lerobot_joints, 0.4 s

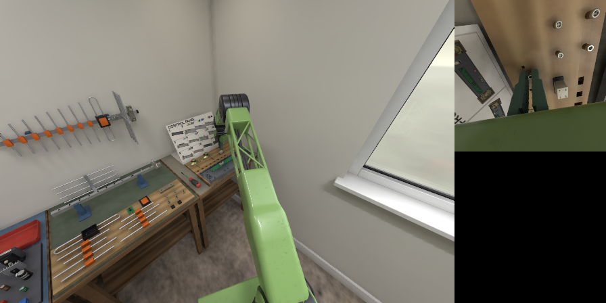R joints 4 57 69 0 54 56, 1062 -76 3, 0 0 -100, -87 -49 0, 8. Torso joints 555. Base. Camera 25 170 701, 79 -23 -56, -28 -96 0
{"j1.pos": 4.3, "j2.pos": 57.2, "j3.pos": 68.6, "j4.pos": 0.0, "j5.pos": 54.2, "j6.pos": 56.4, "grip.pos": 8, "t1.pos": 555.0, "forward.pos": 0.0, "left.pos": 0.0, "turn_left.pos": 0.0}

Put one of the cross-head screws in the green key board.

{"j1.pos": 4.3, "j2.pos": 56.8, "j3.pos": 68.6, "j4.pos": 0.0, "j5.pos": 54.6, "j6.pos": 56.4, "grip.pos": 0, "t1.pos": 555.1, "forward.pos": 0.0, "left.pos": -0.1, "turn_left.pos": 0.0}
